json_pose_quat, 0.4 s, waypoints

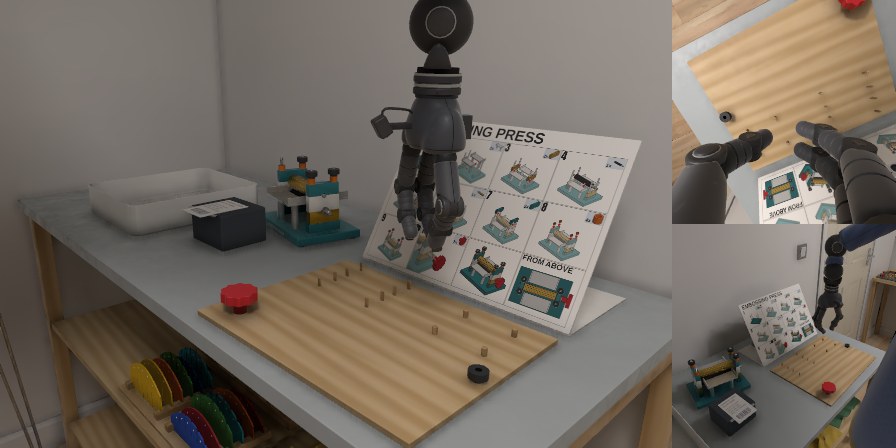R 650 -474 157, 0 1 -100, 40 92 1, 28, tips 0 -26 176, 15 24 178, -15 24 178. Base. Camera 107 -975 389, 58 76 -29, 79 -61 0
{"arm": {"position": [0.650, -0.474, 0.157], "rotation": [0.003, -0.203, -0.979, -0.004], "gripper": 0.028, "thumb": [0.000, -0.026, 0.176], "index": [0.015, 0.024, 0.178], "middle": [-0.015, 0.024, 0.178]}, "base": [0.000, 0.000, 0.000]}

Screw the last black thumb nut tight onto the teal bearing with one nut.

{"arm": {"position": [0.614, -0.586, 0.125], "rotation": [0.001, -0.141, -0.990, 0.000], "middle": [-0.015, 0.024, 0.177]}}
